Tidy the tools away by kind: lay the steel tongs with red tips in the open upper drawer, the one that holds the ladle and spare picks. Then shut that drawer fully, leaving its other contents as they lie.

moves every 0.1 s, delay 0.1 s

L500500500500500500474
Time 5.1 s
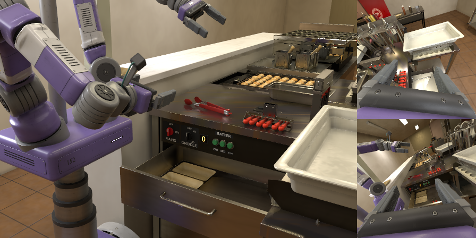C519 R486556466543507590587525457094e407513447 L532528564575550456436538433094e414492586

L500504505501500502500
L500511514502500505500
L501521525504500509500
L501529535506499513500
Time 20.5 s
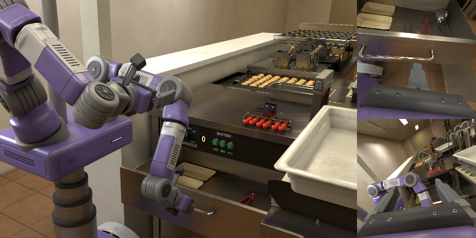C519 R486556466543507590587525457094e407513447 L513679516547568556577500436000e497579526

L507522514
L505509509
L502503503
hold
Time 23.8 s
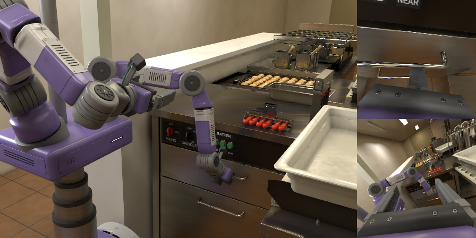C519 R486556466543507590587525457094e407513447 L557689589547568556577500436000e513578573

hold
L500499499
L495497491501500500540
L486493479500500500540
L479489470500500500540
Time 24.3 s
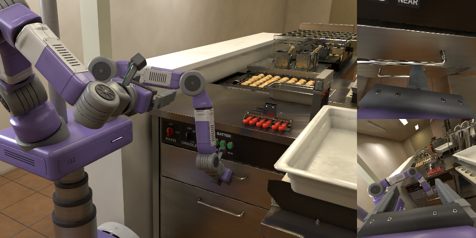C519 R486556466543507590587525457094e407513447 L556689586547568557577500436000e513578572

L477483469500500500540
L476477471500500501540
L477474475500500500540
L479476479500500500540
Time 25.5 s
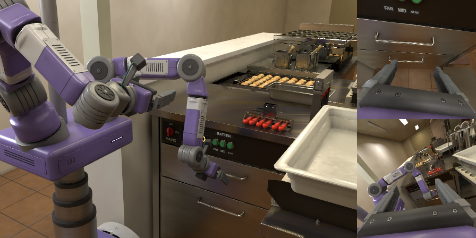C519 R486556466543507590587525457094e407513447 L540673568547568556577500436094e513563562

hold
hold
hold
hold
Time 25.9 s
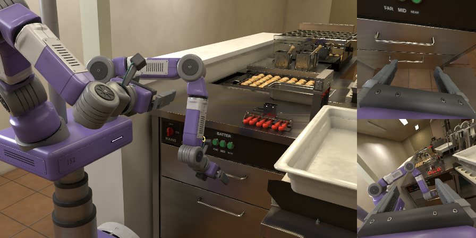C519 R486556466543507590587525457094e407513447 L540673568547568556577500436094e513563562

done
